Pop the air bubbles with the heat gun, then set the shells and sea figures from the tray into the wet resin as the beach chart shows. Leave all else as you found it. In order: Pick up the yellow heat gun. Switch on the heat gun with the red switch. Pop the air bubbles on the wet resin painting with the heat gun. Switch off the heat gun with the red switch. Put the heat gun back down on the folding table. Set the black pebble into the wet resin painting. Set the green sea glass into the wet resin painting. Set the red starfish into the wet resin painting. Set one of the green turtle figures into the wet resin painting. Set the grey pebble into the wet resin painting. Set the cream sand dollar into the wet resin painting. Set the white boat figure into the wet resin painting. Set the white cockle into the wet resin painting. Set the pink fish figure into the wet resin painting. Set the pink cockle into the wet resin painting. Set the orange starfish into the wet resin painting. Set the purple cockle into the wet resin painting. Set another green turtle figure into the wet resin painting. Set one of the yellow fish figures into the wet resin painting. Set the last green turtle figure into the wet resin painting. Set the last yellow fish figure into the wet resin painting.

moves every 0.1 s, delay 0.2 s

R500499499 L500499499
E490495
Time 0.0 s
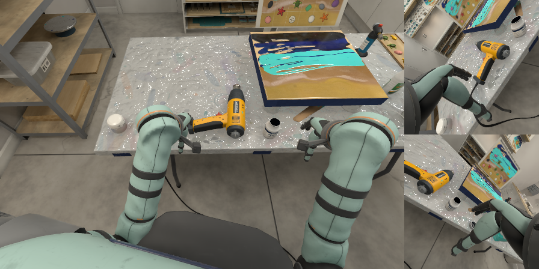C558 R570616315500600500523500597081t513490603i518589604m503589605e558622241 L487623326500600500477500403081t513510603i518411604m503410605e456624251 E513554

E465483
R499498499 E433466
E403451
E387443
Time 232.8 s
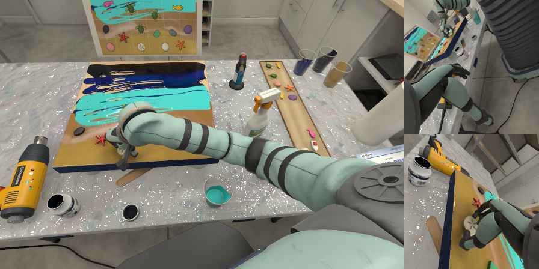C556 R452624318500600500413499549020t513516590i514561591m506537558e542606306 L359628227506600495434500425081t513516600i518405601m503405602e388574162 E475550

R502501500500499500500
R502501500
hold
R501499500
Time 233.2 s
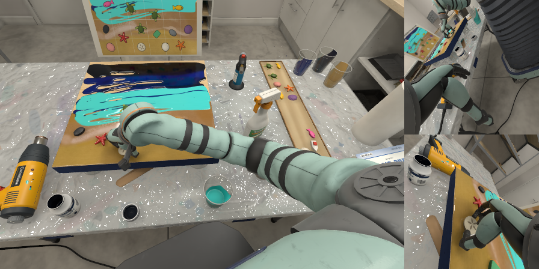C556 R452625318500600500413500549020t513516590i514561591m506537558e542606306 L359628227506600495434500425081t513516600i518405601m503405602e388574162 E475550

hold
hold
Ri500498500
Rt500501500i500499500
Rt500499500i500501500
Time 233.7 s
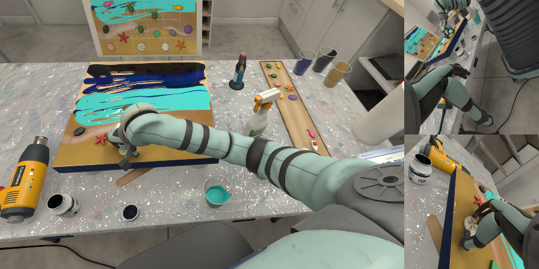C556 R452626318500600500412500548020t513516590i514561591m506537558e543606306 L359628227506600495434500425081t513516600i518405601m503405602e388574162 E475550

Rt500498500
Rt500497500i500502500
Rt499497500i500502500
Rt499496500i500504500m500500501
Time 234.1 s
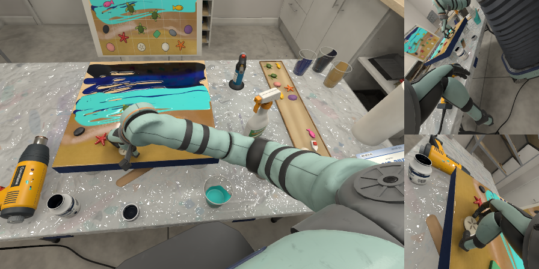C556 R452626318500600500412500548022t513515591i514563591m506537558e543606306 L359628227506600495434500425081t513516600i518405601m503405602e388574162 E475550

Rt499498500i499504500m500500502
Rt500499500m500500503
Rm500500503
hold
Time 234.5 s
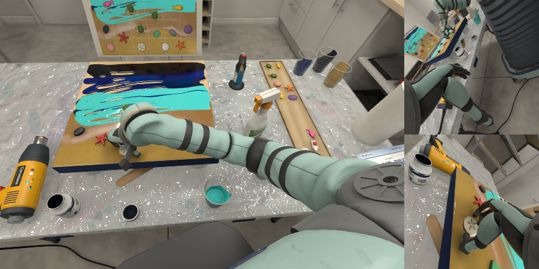C556 R452626318500600500412500548028t512511591i513567591m506536560e542606306 L359628227506600495434500425081t513516600i518405601m503405602e388574162 E475550

hold
R502491500
R504483501
R510477503500501500500
R516472507500502500500
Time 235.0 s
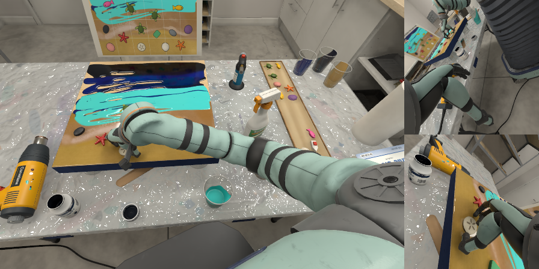C556 R452623319500600500412500548028t513511591i513567591m506536562e542605306 L359628227506600495434500425081t513516600i518405601m503405602e388574162 E475550

R524469512500504500500
R531469516500505500500m500500501
R537471519499506500500
R540474521499507500500e524491509
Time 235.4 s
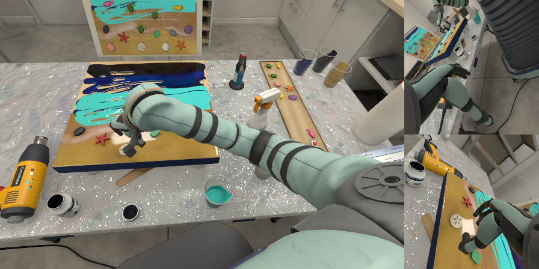C556 R460611323499600500415499552028t513511591i513567591m506536562e547601311 L360628227506600495434500425081t513516600i518405601m503405602e389574162 E475550

R540477522500508500500
R539479523500509500500
R540480524499510500500
R541481525499511500500e529487506
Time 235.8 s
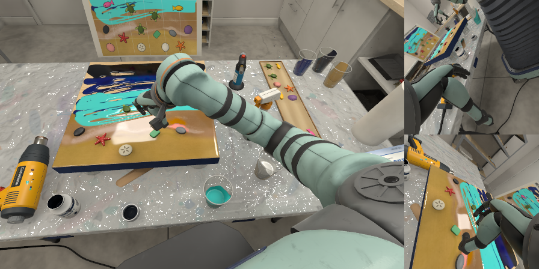C556 R477601332498600500421499561028t513511591i513567591m506536563e559597315 L359628227506600495434500425081t513516600i518405601m503405602e388574162 E475550

R541483527499512500500
R540485527499513501500
R539485527499514501500e525488501
R538485527499514500500
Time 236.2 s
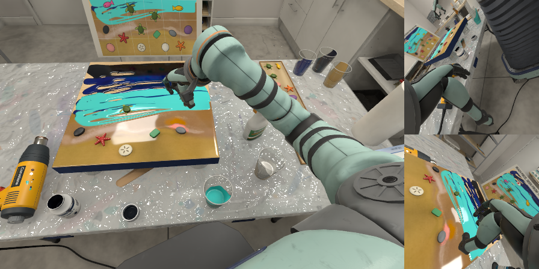C556 R492594342497600499431499572028t513511591i513567591m506536563e569593316 L359628227506600495434500425081t513516600i518405601m503405602e388574162 E475550

R539487527500514500500e522489499
R541488525500515501500
R543491522499516501500e524492493
R545493520500516501500
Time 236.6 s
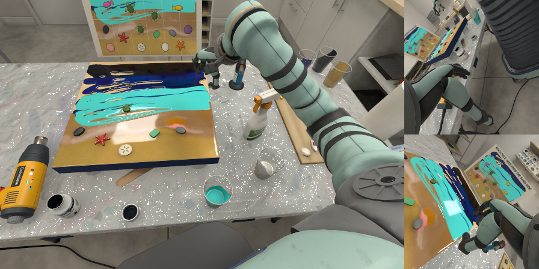C556 R511588355495600498450499587028t513511591i513567591m506536563e583586315 L359628227506600495434500425081t513516600i518405601m503405602e388574162 E475550

R546494518500517501500e523495489
R547495515500518501500
R547496514500518501500e521496487
R546497513500517501500
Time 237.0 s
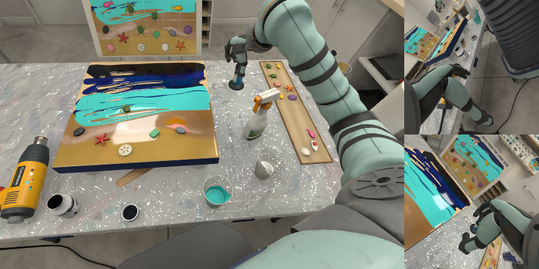C556 R531585364492600499474499597028t513511591i513567591m506536563e594584310 L359628227506600495434500425081t513516600i518405601m503405602e388574162 E475550

R546498511500518501500
R545499507500518501500e517498486
R544501503500518501500
R543503499500518501500
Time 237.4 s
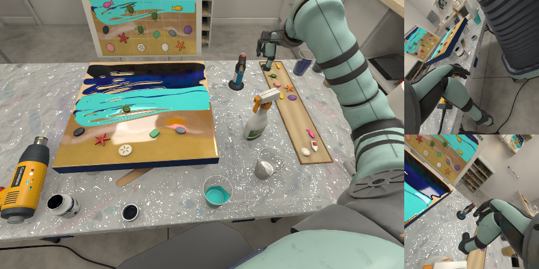C556 R549584369490599501498499600028t513511591i513567591m506536563e601582306 L359628227506600495434500425081t513516600i518405601m503405602e388574162 E475550

R542502496500518501500e515502481
R542502494501518501500
R540505493501517500500
R538508492500517500500
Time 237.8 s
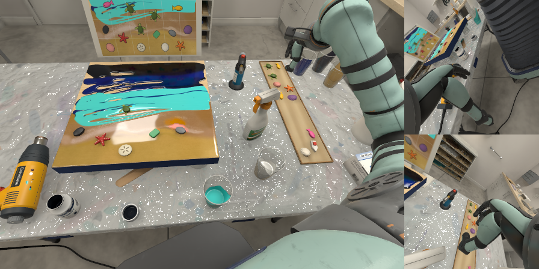C556 R570585369487599504528499596028t513511591i513567591m506536563e609583295 L359628227506600495434500425081t513516600i518405601m503405602e388574162 E475550

R535512491500518501500e508508482
R532515489501518501500
R529517486501518501500
R528519484501518501500
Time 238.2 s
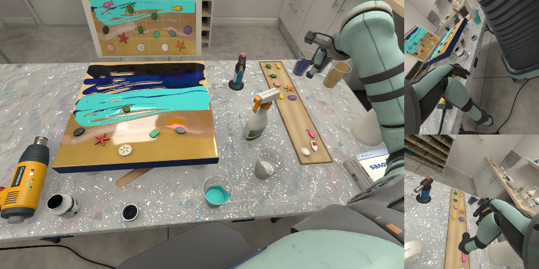C556 R586590366487599509553499585028t513511591i513567591m506536563e613586287 L359628227506600495434500425081t513516600i518405601m503405602e388574162 E475550

R528521483501518500500
R527520483501518500500
R525520484501518501500e497514480
R523521485501518501500
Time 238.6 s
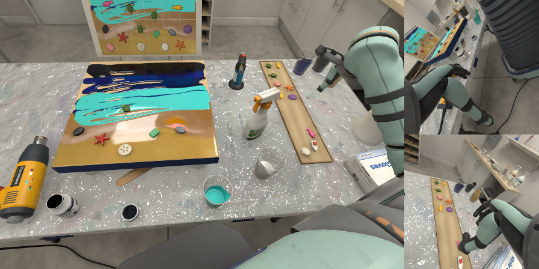C556 R599598359489598514574499567028t513511591i513567591m506536563e615591276 L359628227506600495434500425081t513516600i518405601m503405602e388574162 E475550

R519523486501518500500
R515524486501517500500
R511525486501517500500
R507528486501518500500
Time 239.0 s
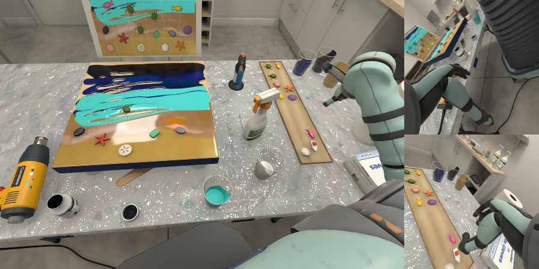C556 R607607354491598518588499547028t513511591i513567591m506536563e613596271 L359628227506600495434500425081t513516600i518405601m503405602e388574162 E475550

R504529486501518500500
R502529486502517500500
R500530487502517500500
R500530488501518501500e483516494
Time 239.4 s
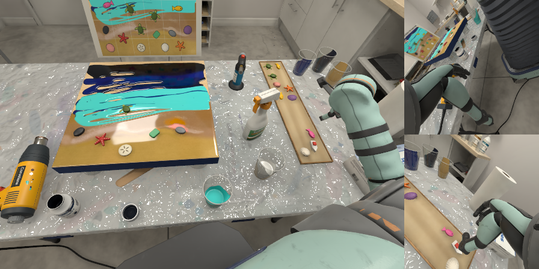C556 R611620348496598522598499522028t513511591i513567591m506536563e608603265 L359628227506600495434500425081t513516600i518405601m503405602e388574162 E475550

R500527489501516500500
R500523491501513500500e482515495
R501518494501509500500e481514497
R501514497500506500500
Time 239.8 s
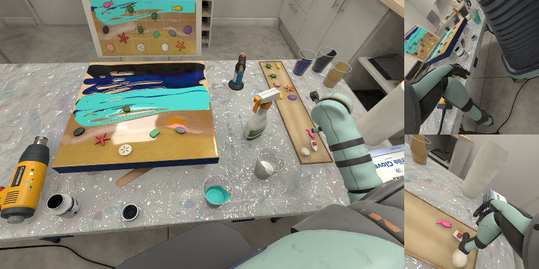C556 R611633343502597525600499496028t513511591i513567591m506536563e601610262 L359628227506600495434500425081t513516600i518405601m503405602e388574162 E475550

R501507499
R501502499
hold
hold
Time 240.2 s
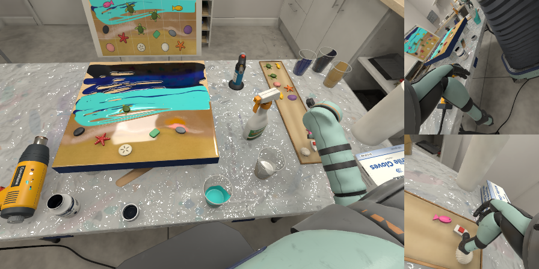C556 R611640341504597525599499486028t513511591i513567591m506536563e596614261 L359628227506600495434500425081t513516600i518405601m503405602e388574162 E475550

hold
Rt501498503i500503504
Rt502493510i499509511
Rt501486513i499516512
Rt499482509i500514508
Rt499486503i501511502
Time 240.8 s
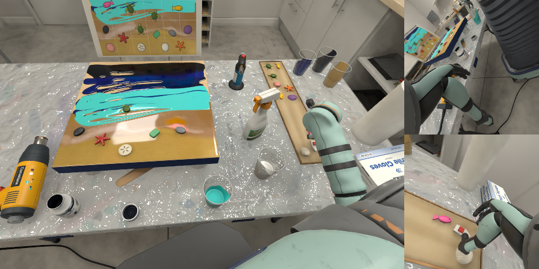C556 R611640341504597525599499486036t514507598i512575600m506536563e596614261 L359628227506600495434500425081t513516600i518405601m503405602e388574162 E475550

hold
Rt500497499
hold
hold
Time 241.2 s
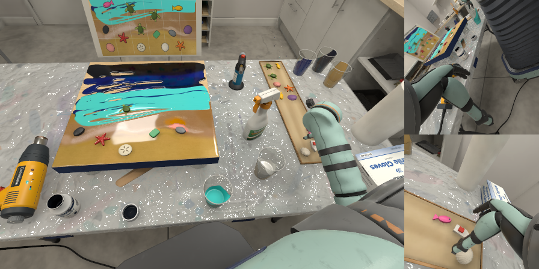C556 R611640341504597525599499486059t513491604i513588604m506536563e596614261 L359628227506600495434500425081t513516600i518405601m503405602e388574162 E475550

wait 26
Rt500501501i500499501
R500500500t500511501i500494501
R500501500t500517501i500488501
R501502499501499500500i500487500
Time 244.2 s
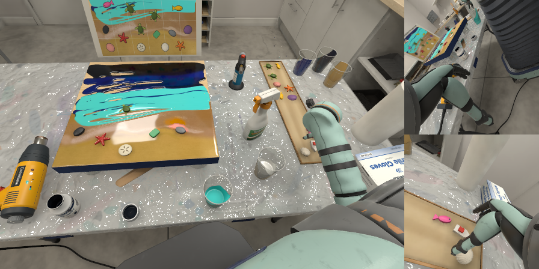C556 R611640341504597525599499486060t513490603i513588604m506536563e596614261 L359628227506600495434500425081t513516600i518405601m503405602e388574162 E475550

R502503499t499511500i500488500
R501504499500498500500t499511500i500488500
R501505499t500503500i500495500
R501505500500499501500t500504500i500497500m500500498
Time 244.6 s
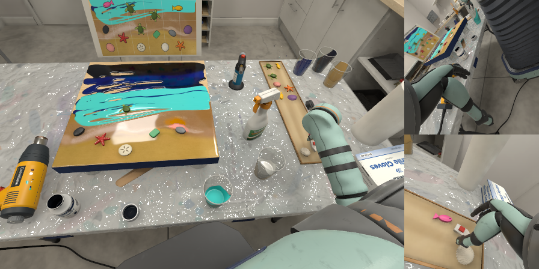C556 R611642341504597525599499487033t513508605i513571605m506536563e597613260 L359628227506600495434500425081t513516600i518405601m503405602e388574162 E475550

R501505500500498501500t500499500i500498500m499500500
R501506499t500503500i500495500
R501506499501499500500t500504500i500495500m500500501
R501505499t500505500
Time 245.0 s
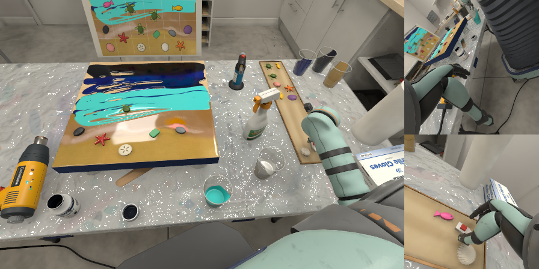C556 R611644341503597525600500490026t512512605i513565605m505536562e598612259 L359628227506600495434500425081t513516600i518405601m503405602e388574162 E475550

R501505499t500502500i500498500
R501505499t500504499i500495499m500500498
R501504500t500501500i500499500m499500500
R501502500t500501500i500501500m500500501
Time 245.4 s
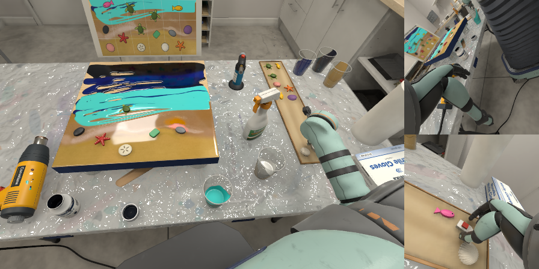C556 R611647341503597526600500491020t513516605i513561605m505536562e599612258 L359628227506600495434500425081t513516600i518405601m503405602e388574162 E475550

R500501500m500500501
hold
hold
hold
